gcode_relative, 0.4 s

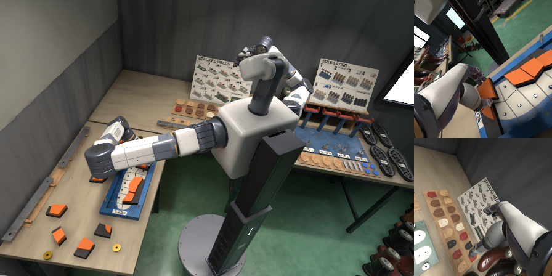R 538 -317 377, 0 0 -100, 100 0 0, 96, tips 15 -12 123, 21 106 124, 4 106 125, -13 107 122, -28 104 102. L 324 353 80, -5 -5 -100, 66 75 -7, 42, tips 15 -17 125, 24 -77 125, 6 -73 125, -10 -43 56, -22 -41 51. Camera -471 631 1066, 57 -46 -68, -50 -85 16

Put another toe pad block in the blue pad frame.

T2 G91 G1 X-0.3 Y0.4 Z-7.3 A-0.1 B0.5 C-0.3 S27.7
